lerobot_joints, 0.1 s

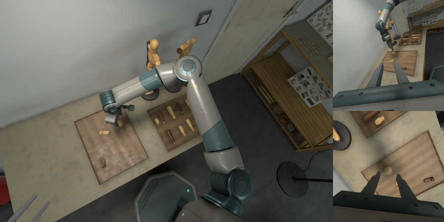R joints 102 41 -118 99 -83 69 -147, 621 -264 119, 0 0 -100, -36 93 1, 58. L joints 52 51 -34 109 -68 67 -55, 593 159 325, 14 -88 -45, -96 -1 -28, 38. Torso joints 744. Base. Camera 352 -104 1028, 7 -37 -93, -84 -53 14
{"right_j1.pos": 102.4, "right_j2.pos": 41.5, "right_j3.pos": -118.4, "right_j4.pos": 99.0, "right_j5.pos": -83.3, "right_j6.pos": 68.7, "right_j7.pos": -147.4, "right_grip.pos": 46, "left_j1.pos": 52.0, "left_j2.pos": 51.5, "left_j3.pos": -34.3, "left_j4.pos": 109.0, "left_j5.pos": -68.3, "left_j6.pos": 66.7, "left_j7.pos": -55.1, "left_grip.pos": 30, "t1.pos": 744.5, "forward.pos": 0.0, "left.pos": 0.0, "turn_left.pos": 0.0}

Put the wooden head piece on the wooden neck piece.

{"right_j1.pos": 101.6, "right_j2.pos": 41.3, "right_j3.pos": -118.6, "right_j4.pos": 98.9, "right_j5.pos": -84.0, "right_j6.pos": 68.0, "right_j7.pos": -147.2, "right_grip.pos": 46, "left_j1.pos": 52.0, "left_j2.pos": 51.5, "left_j3.pos": -34.3, "left_j4.pos": 108.9, "left_j5.pos": -68.3, "left_j6.pos": 66.7, "left_j7.pos": -55.1, "left_grip.pos": 30, "t1.pos": 744.4, "forward.pos": -0.1, "left.pos": 0.0, "turn_left.pos": 0.0}
